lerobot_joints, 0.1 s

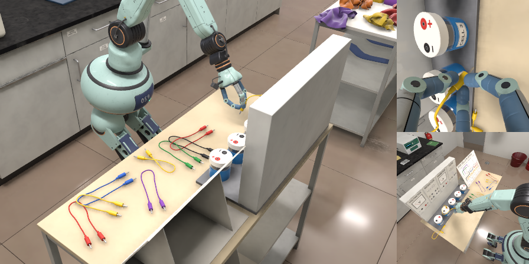R joints 6 15 118 -87 4 -62, 539 -79 115, 58 -14 -80, -61 58 -54, 10, tips 0 -15 146, 9 5 144, -12 7 146. Torso joints 205. Base. Camera 1004 -1303 984, -37 70 -61, 88 48 2
{"j1.pos": 6.0, "j2.pos": 15.2, "j3.pos": 117.8, "j4.pos": -86.9, "j5.pos": 3.8, "j6.pos": -61.5, "grip.pos": 7, "thumb_x.pos": 0.0, "thumb_y.pos": -15.1, "thumb_z.pos": 145.9, "index_x.pos": 9.1, "index_y.pos": 5.1, "index_z.pos": 143.9, "middle_x.pos": -11.7, "middle_y.pos": 6.8, "middle_z.pos": 145.9, "t1.pos": 205.0, "forward.pos": 0.0, "left.pos": 0.0, "turn_left.pos": 0.0}

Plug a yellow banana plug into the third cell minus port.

{"j1.pos": 8.3, "j2.pos": 14.3, "j3.pos": 117.7, "j4.pos": -87.8, "j5.pos": -0.6, "j6.pos": -60.8, "grip.pos": 0, "thumb_x.pos": 0.0, "thumb_y.pos": -12.5, "thumb_z.pos": 144.7, "index_x.pos": 9.1, "index_y.pos": 5.0, "index_z.pos": 143.4, "middle_x.pos": -9.2, "middle_y.pos": 3.5, "middle_z.pos": 144.4, "t1.pos": 205.0, "forward.pos": -0.1, "left.pos": 0.0, "turn_left.pos": 0.0}
